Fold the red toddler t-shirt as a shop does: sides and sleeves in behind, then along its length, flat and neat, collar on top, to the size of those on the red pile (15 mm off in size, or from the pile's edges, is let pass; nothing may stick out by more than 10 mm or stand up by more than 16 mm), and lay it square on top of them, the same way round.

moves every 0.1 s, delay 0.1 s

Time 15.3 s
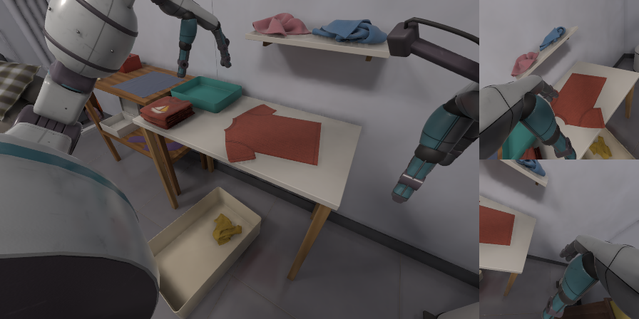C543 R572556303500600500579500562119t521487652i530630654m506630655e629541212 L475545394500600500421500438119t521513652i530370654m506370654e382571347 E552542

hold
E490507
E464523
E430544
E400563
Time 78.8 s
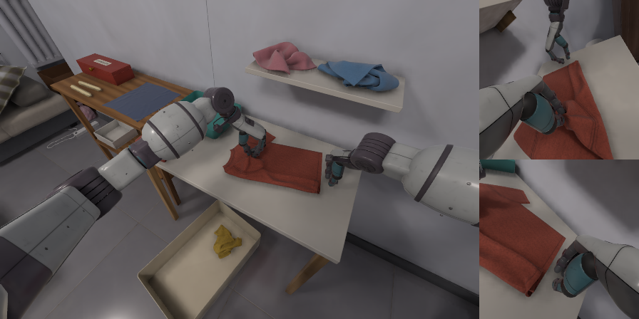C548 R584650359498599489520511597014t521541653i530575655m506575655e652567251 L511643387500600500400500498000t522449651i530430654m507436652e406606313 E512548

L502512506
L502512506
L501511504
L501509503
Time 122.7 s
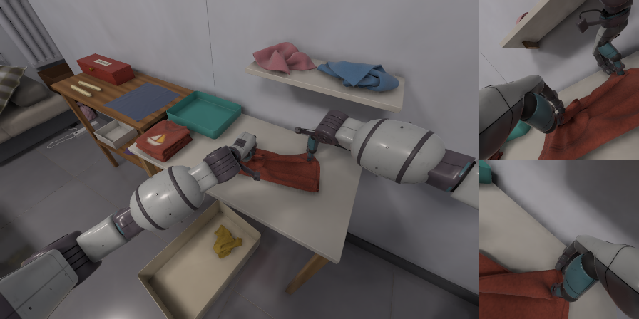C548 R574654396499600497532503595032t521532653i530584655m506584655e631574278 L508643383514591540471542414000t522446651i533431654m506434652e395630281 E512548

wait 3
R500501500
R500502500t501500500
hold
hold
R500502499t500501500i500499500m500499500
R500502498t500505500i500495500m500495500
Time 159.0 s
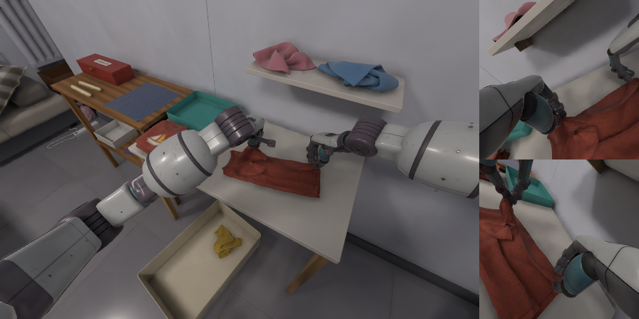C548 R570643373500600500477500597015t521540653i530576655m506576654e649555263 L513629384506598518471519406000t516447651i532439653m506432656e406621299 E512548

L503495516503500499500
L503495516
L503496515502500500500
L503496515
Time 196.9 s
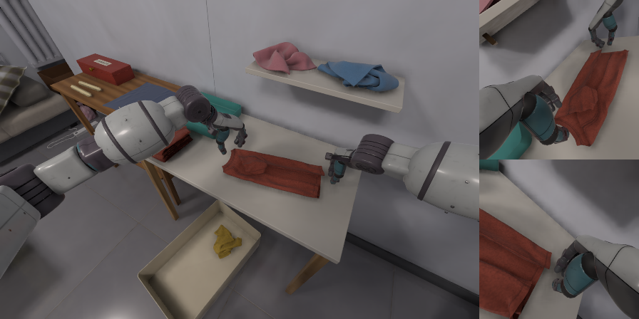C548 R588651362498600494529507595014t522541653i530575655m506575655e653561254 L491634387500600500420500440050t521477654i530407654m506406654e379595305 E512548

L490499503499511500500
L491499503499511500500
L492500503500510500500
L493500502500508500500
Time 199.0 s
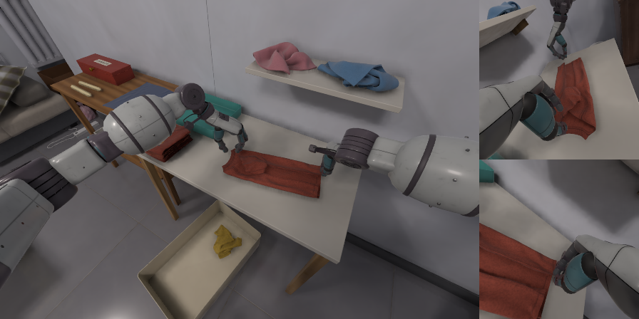C548 R576643362499600498540502592000t522551652i530566654m506567653e649562259 L491639388506600500400506496025t522465653i530419654m506419654e385594310 E512548

R484499503501503499500 L507505500500511498500t499496500i500504500m500504500
R483500503500503500500 L507506499500511498500t500496500i500504500m500504500
R484499503500503500500 L506504499500510499500t500496500i500504500m500504500
R486500502501503499500 L505504499500509499500t500496500i500505500m500504500
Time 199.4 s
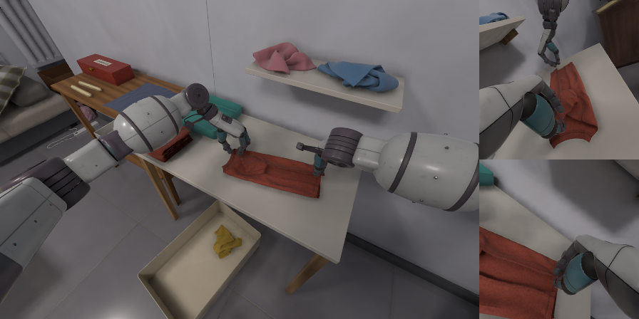C548 R570643364499600499544501590002t521546653i530569655m506570654e646563265 L494642388509600499401509513015t521460653i530424654m506424654e391596312 E512548

R488500502 L505503500500507499500t500496500i500505500m500504500
R491500502500502500500 L503503500500505499500t500496500i500504500m500505500
R495499502 L502501500500503500500t501493498i500504498m500502499
L501501499t500499500i500501500m500501500
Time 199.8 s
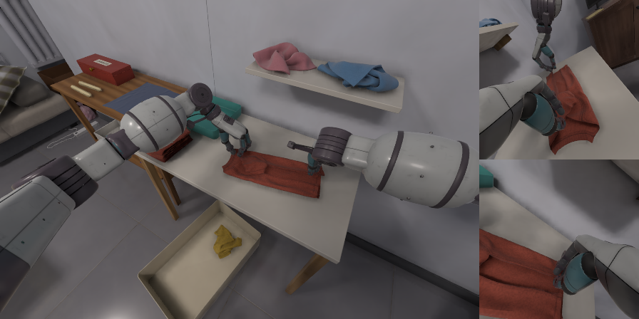C548 R565643364500600500547500588003t521546653i530569655m506570654e642565269 L496643388511599498403511522005t522455653i530430654m506429654e395597314 E512548

R500500500 Lt500498499i500502500m500501500
Re500496502 Lt500491497i500506498m500503499
Lt499501500i500499500m500501500
Lt500499500i500501500
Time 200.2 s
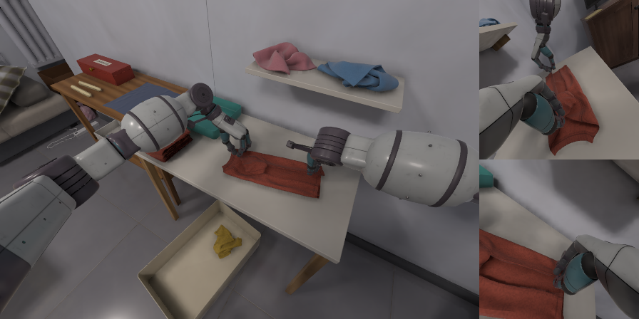C548 R565643365500600500547500588003t521546653i530569655m506570654e642565269 L496643387510599498403510522000t522449651i530434653m506431653e395597314 E512548

Lt501495499i500504499m500501500
R501500501 L501500501t501490497i500507498m500503499 B499501500
R502500502 L502500502t500504502i500497501m500499501 B498501500
R503500502 L503500503m500498501 B496502500
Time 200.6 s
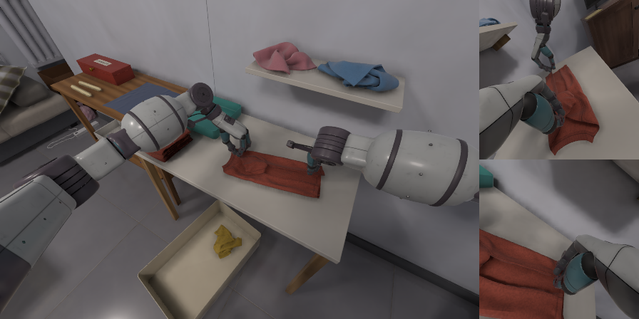C548 R565643365500600500547500588003t521546653i530569655m506570654e642564270 L496643388510599498403510522000t522448651i530434654m506433653e395597314 E512548

R504499503 L504500504 B495503500
R506499505 L506500505t500502500 B494505500
R506500506 L507499506 B492506500
R507501507 L508500507 B491506500
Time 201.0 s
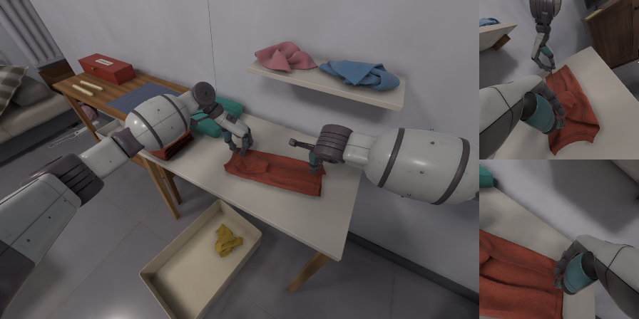C548 R567642367500600500547500588003t521546653i530569655m506570654e643564270 L498643390510599498403510522002t521453653i530431655m506430654e398597316 E512548

R509500508 L508500508 B490507500
R511499509 L509499509 B489508500
R510500509 L511499510 B488508500
R510500510 L511500510e513496508 B488508500
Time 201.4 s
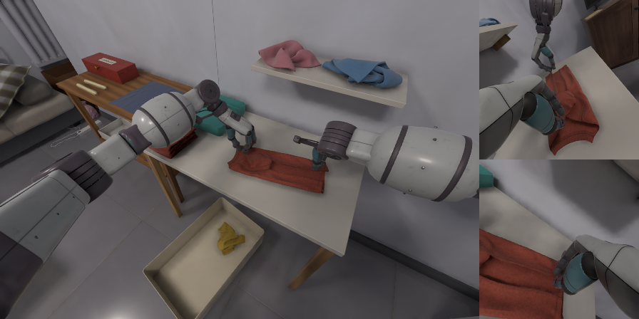C548 R571643370500600499547501588003t521546653i530569655m506570654e643564269 L502643393510599497403510522003t521454653i530431655m506430655e403596318 E512548

R512500510 L511500511e513495508 B488509500
R513500511 L512499511 B487510500
R512499512 L513500511 B486510500
R512499511 L512500511 B486510500
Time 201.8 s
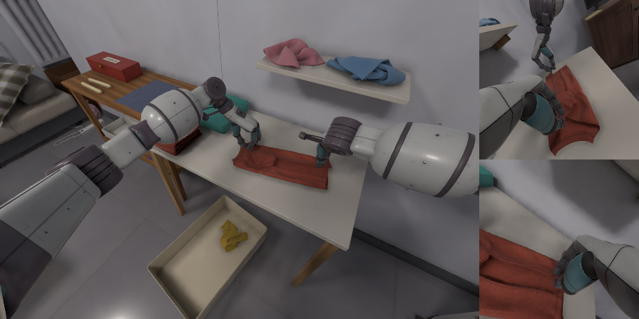C548 R576643374500600499547501588003t521546653i530569655m506570654e643563269 L507643397510599497403510522003t521454653i530431655m506430655e409595322 E512548

R512499511e501495501 L513499511 B486510500
R513500511 L512500511 B486510500
R512500512 L512501511 B486509500
R511500510 L511500511 B487509500
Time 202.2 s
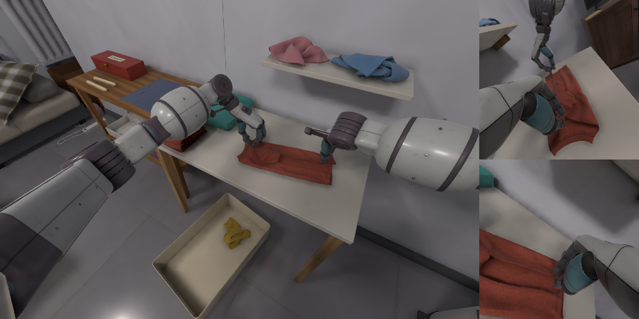C548 R581642379500600499547501588003t521546653i530569655m506570654e644562270 L512643402510599497403510522003t521454653i530431655m506430655e417593325 E512548

R511500509 L512499510 B488509500
R511500509 L511500509 B489508500
R510501509 L510500509 B489507500
R508500508 L508500508 B490507500
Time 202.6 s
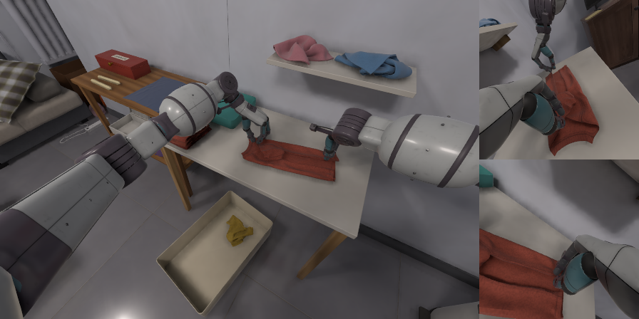C548 R586642383500600499547501588003t521546653i530569655m506570654e643562270 L517643406510599497403510522003t521454653i530431655m506430655e424592327 E512548

R508500507 L508499507 B492506500
R506499506 L506500506 B493505500
R505501505 L505501505 B494504500
R505501504 L504501504 B495504500
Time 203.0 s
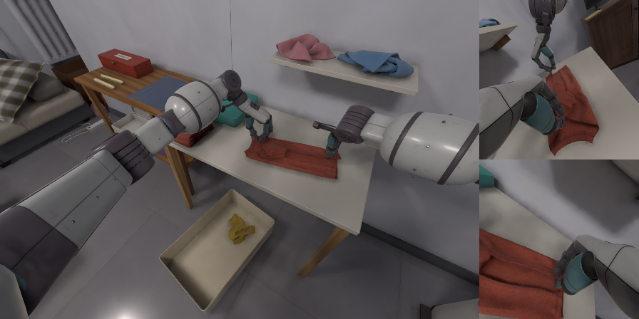C548 R589642386500600500547501588003t521546653i530569655m506570654e643562270 L520642409510599497403510522003t521454653i530431655m506430655e429590329 E512548

R503500503 L504499503 B497503500
hold
hold
R501501500
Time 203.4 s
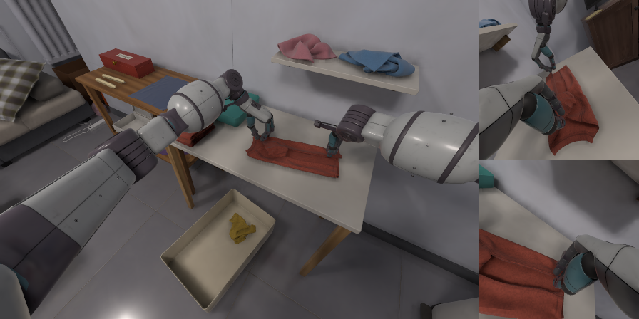C548 R590642387500600500547500588003t521546653i530569655m506570654e643562270 L521642410510599498403510522003t521454653i530431655m506430655e431590329 E512548

hold
hold
hold
R500502500 L500502500
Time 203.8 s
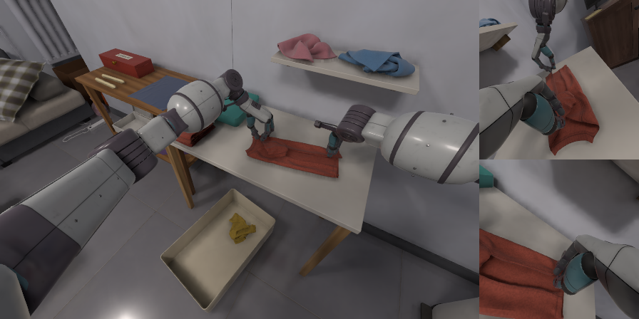C548 R590642387500600500547500588003t521546653i530569655m506570654e642562270 L521642410510599498403510522003t521454653i530431655m506430655e430590329 E512548

R500505500 L501505500
R500508500501500500500 L501508499
R499508500 L501509499
R499509499501500499500 L501510498
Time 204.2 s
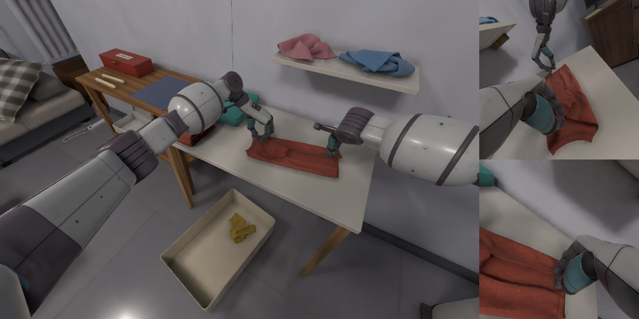C548 R590645387500600500547500588003t521546653i530569655m506570654e642563270 L521645410510599498403510522003t521454653i530431655m506430655e431590329 E512548

R499509499 L501511498
R500511499501500499500 L501512499
R500510500 L501511499
R500510500501500500500 L501510499
